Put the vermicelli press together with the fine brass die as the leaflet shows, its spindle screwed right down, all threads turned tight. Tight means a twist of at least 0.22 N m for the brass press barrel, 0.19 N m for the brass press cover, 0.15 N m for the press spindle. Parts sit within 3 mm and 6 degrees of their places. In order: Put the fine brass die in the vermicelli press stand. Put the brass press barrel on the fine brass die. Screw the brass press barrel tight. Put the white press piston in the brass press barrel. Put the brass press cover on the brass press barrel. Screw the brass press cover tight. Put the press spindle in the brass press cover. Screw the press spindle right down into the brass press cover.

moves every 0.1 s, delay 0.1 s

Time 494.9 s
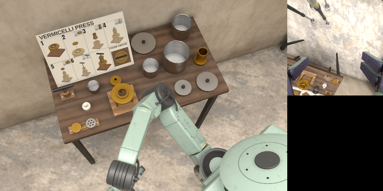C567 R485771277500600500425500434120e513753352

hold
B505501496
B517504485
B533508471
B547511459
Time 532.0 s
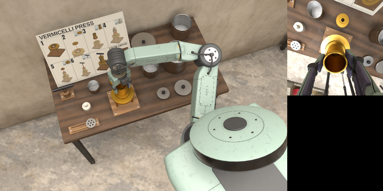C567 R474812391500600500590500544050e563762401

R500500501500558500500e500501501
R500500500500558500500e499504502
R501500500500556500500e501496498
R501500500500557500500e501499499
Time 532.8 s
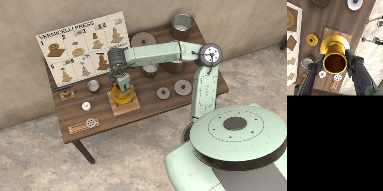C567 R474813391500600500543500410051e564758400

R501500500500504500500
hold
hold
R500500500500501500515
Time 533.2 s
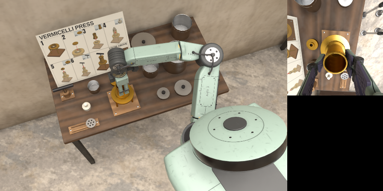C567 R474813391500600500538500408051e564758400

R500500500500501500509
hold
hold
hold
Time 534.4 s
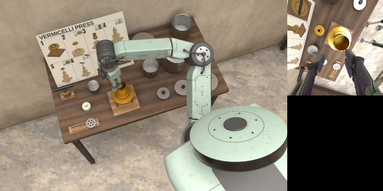C567 R459800389500600499574499433044e546757400

R450540488501471500500e451525505
R453545488501470501500
R456548490500471501500
R461549491500473501500
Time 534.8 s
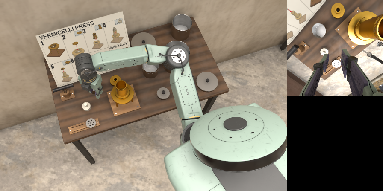C567 R439817384501600499595499469032e527768401

R468546492501475501500
R476538495501478501500
R484527498500483501500
R491516500500490501500
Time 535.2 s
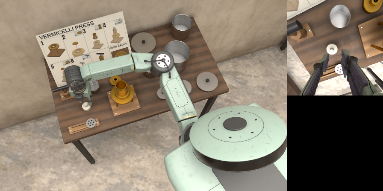C567 R429833382501600500600499500032e517777400

hold
hold
hold
R499510500
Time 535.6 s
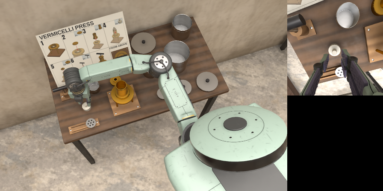C567 R428834382500600500600500503032e516778400

R498518500
R498521501
R499516501500499500477
R500510500
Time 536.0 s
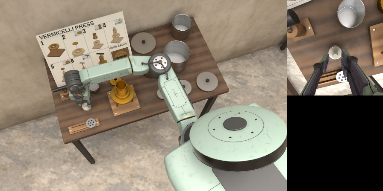C567 R427842382500600500600500503031e516781400

R501505500
hold
hold
hold
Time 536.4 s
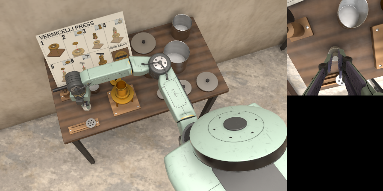C567 R428843382500600500600500503014e516782401

hold
hold
R500492500
R500482500
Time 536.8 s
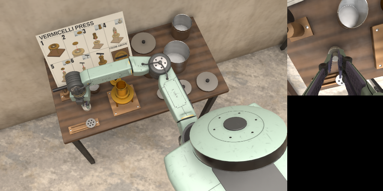C567 R428842382500600500600500503014e516782401

R500473500
R500471500
R501480500
hold
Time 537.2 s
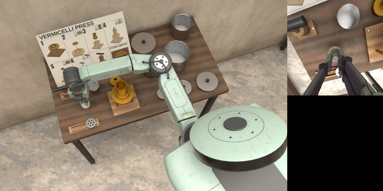C567 R428832382500600500600500503014e516776400

R500500500
hold
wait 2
R507487501500492500500
R515472503500483500500
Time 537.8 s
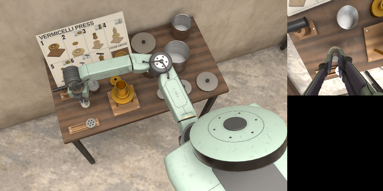C567 R428831382500600500600500504014e517776400

R525457505500476501500e522487505
R531451506500473500500
R536447507500469499500
R539447507500467499500
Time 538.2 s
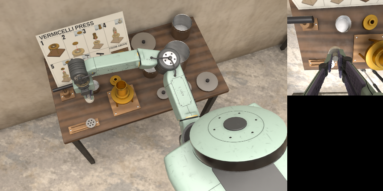C567 R439813384499600500592501539014e528769402

R544451507499466499500
R548456508500466499500e539485501
R551470509500468499500e545487500
R553483510500469499500e550489499
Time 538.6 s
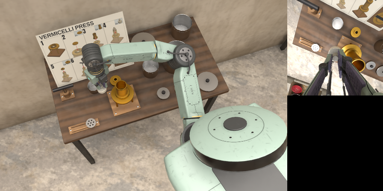C567 R457794388499600501563500577014e544763402

R543498509499473499500e544495499
R528508506499479499500e528502500
R514509503500488499500e513505501
R505504501500496499500e503504501
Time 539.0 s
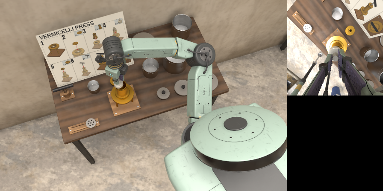C567 R473794391499600500533500595014e558763403

hold
hold
R500503501
R501506501
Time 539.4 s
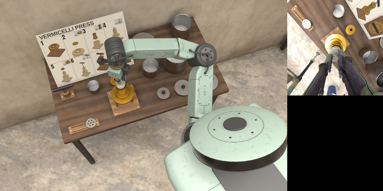C567 R474794391500600500531500595014e558763403

R500508501
R499507501
hold
R500501500
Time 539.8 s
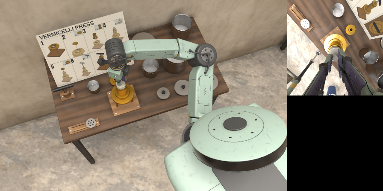C567 R473797391500600500531500595014e558765403

hold
hold
R500505500
R500510500
R500514501
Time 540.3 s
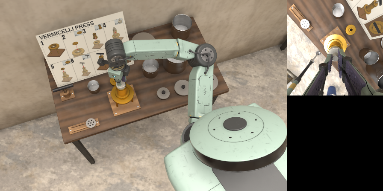C567 R474798391500600500532500595014e559766403

R499514501
R499511500
R499506500500500500514
R499503500500500501512
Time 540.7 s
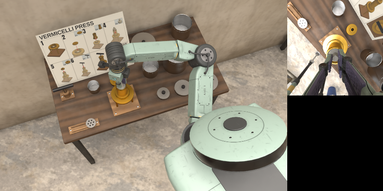C567 R473803391500600500532500595014e559768404

hold
R501500500
hold
hold
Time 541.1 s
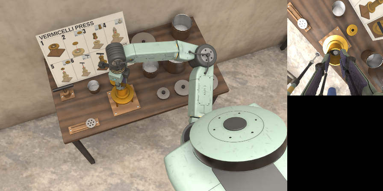C567 R473804391500600500532500595026e559768404

hold
R496492505500491499540e497488496
R491485512500481499540e492484495
R484482526500473500540
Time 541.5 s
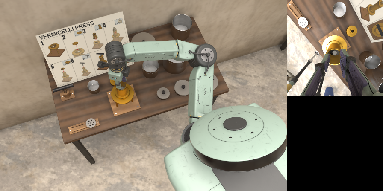C567 R472801394500600500519500598032e558765403

R479487539500469501540
R479504543500466500534e480504502
R483522540501463500500e487508503
R490538532501461501500e496518506
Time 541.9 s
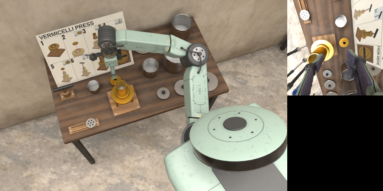C567 R463801410501600499471501596067e549767404

R496549524501460501500e504519506
R501554516501461501500e508521506
R503555511501461500500e508527507
R502553508500464500500
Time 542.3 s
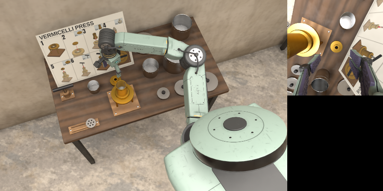C567 R463823418500600500424501564074e551776407

R502549506500467501500
R502539503500471501500
R502527501501476500500
R500513500501486500500
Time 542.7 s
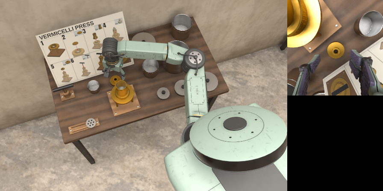C567 R464839419500600500404500527074e553786409

R500505500
hold
hold
R498509499
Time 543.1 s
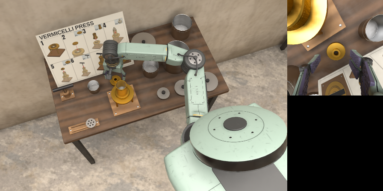C567 R464841419500600500403500523074e553787409

R497518498
R498523497
R499520498500500500475
R500514499
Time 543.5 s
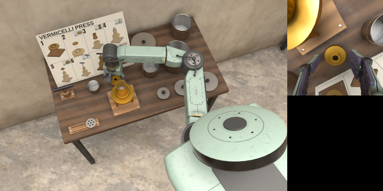C567 R463849418500600500403500523074e552791409

R500508500
R501504501
hold
R500501500
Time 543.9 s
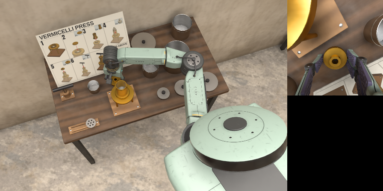C567 R463851418500600500403500523059e553792409

hold
hold
hold
R500492500
R500483500
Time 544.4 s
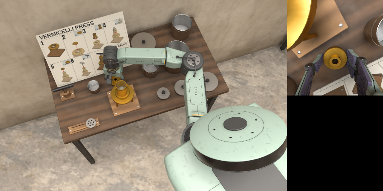C567 R463851418500600500403500523059e553791409

R500473500
R500471500
R500480500
R500492500
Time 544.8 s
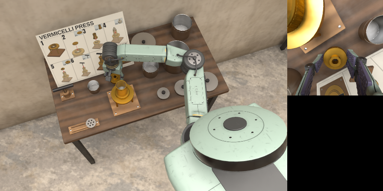C567 R463841418500600500403500523059e552786409

hold
hold
R496489502500490500500
R493477504500479500500
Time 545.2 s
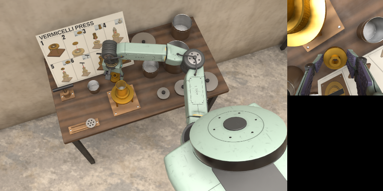C567 R463840418500600500402500522059e552786409

R494462499500471500500
R498453492500467500500
R502447486500462500500e500466493
R506448481500460500500e503466492
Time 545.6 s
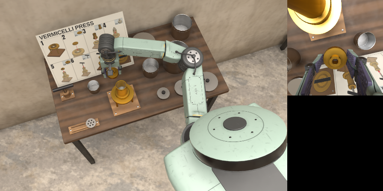C567 R461823417500600500402500478059e549776407

R508448477500457500500
R510451474500457500500
R514454469500456499500
R518462465500457499500
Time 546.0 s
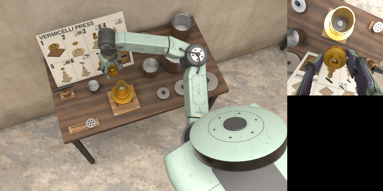C567 R465802407499600500433500425059e552767404

R520482464500460499500e516488495
R520502468499464499500e519496498
R515514477499469499500e514510503
R509516487499474500500e507516505
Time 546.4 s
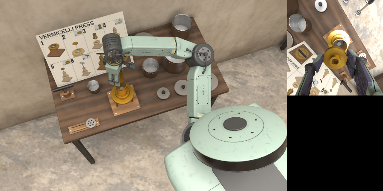C567 R473796393500600501483501401059e558766404

R504512495499485500500
hold
hold
hold
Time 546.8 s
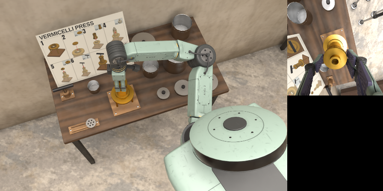C567 R474800391500600500502500400059e559769405

R500504500
R501508500
R500509501
R500508501
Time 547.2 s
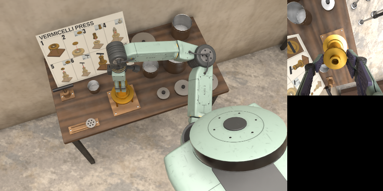C567 R474802391500600500501500400059e559771405

R500506500
R500505500500502500500
R500503500500509500500
R500501501500519500500
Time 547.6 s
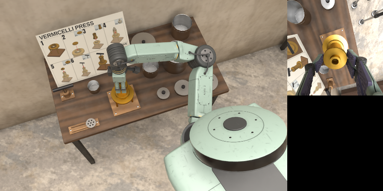C567 R474805391500600500499500400059e559771405

R500502501500536500500
R500502501500551500500
R500502501500560500500
R500502501500562500500e507474489
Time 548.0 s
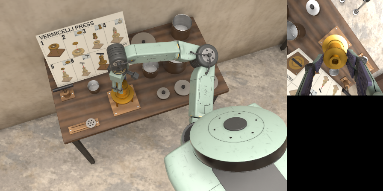C567 R474805391500600500446500416059e561765403

R500502501499563500500e506480491
R501502502500561500500e504490495
R501502502500561500500e502500500
R501502502500562500500e502498499
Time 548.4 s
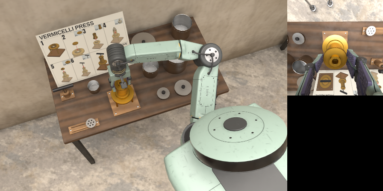C567 R474805391500600500401500489059e563759400

R501502502500563500500e501501500
R502502502500562500500e502500499
R502502502500562499500e501500500
R502502502500563499500e500504502
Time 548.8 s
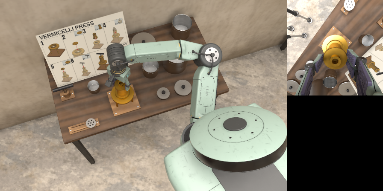C567 R474805391499600499428500570059e563759400

R502502502500563499500e500502501
R502502502500561499500e501501500
R502502501500562499500e501500500
R503502501500562499500e501499499
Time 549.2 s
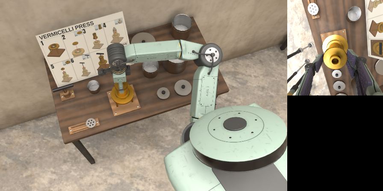C567 R474805391499600500509500600059e563760400

R502502501500563499500e501500500
R502502501500562499500e501497499
R502502501500562499500e500500500
R502502500500561499500e499504502
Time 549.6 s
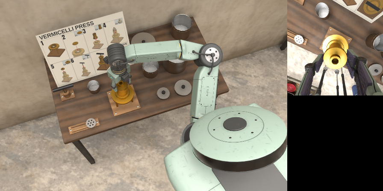C567 R474805391499600500583501555059e563759400

R502502500499561499500e500502501
R502502500499562499500e500502501
R502502500499563499500e501498499
R502502500500561499500e500500500
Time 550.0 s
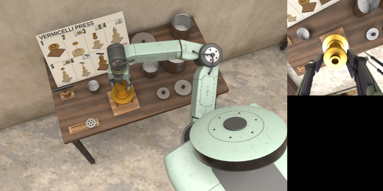C567 R474805391499600500596501470059e563759400

R502502500500561499500
R502502500499558499500e503485492
R502502500499537499500
R502502500500515499500
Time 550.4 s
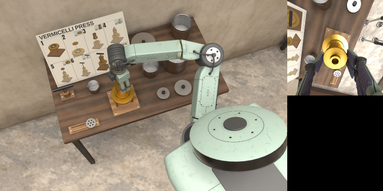C567 R474805391499600500543501410059e564754398

hold
hold
R501502500499500499515
R501502500499500499509
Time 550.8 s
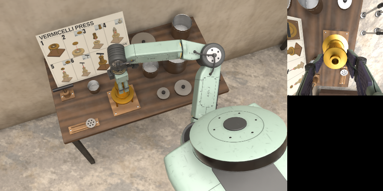C567 R474805391499600500538501408059e564754398

hold
R501501500
R500500500500496500507
R500499500500475500500
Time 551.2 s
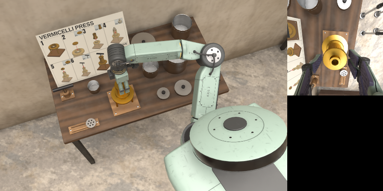C567 R474806391500600500539500408068e564755398

R499498500500453500500
R499499500500441500500e493526513
R499500500500438500500
R500501500500438500500
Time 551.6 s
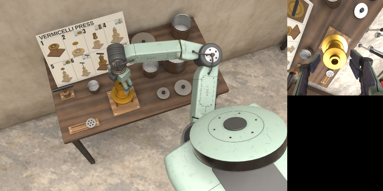C567 R474805391500600500587500451075e562764402

R500500500500437500500e497512505
R500500500500437500500
R500499500500437500500e500500500
R500500500500438500500e501500500
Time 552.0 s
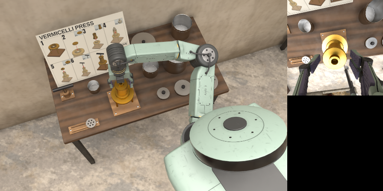C567 R474805391500600500592500539075e560768404

R500500500500438500500e502497499
R500500500500439501500e501498499
R500500500500439500500e501500500
R500500500500438500500e500500500
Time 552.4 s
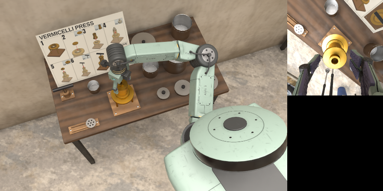C567 R474805392500600500528500596075e561768404

R499500500500437500500e499500500
R500500500500437500500e501498499
R500500500500438500500e500500500
R500500500500438500500e501497499
